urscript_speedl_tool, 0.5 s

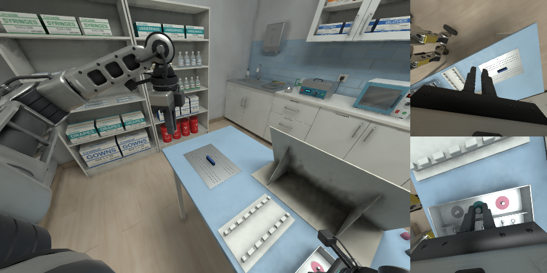R 274 508 89, -15 95 26, 87 0 49, 17. L -103 213 370, 0 100 0, 12 0 99, 14. Base. Camera 534, 0 55 83, 100 0 0

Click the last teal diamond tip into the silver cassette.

speedl(in_tool([0.001, 0.000, -0.002, 0.00, 0.00, 0.00]), a=5) # right
rq_move(232) # right
speedl(in_tool([0.000, 0.000, 0.000, 0.00, 0.00, 0.00]), a=5) # left
rq_move(223) # left
set_base([0.000, 0.000, 0.000])
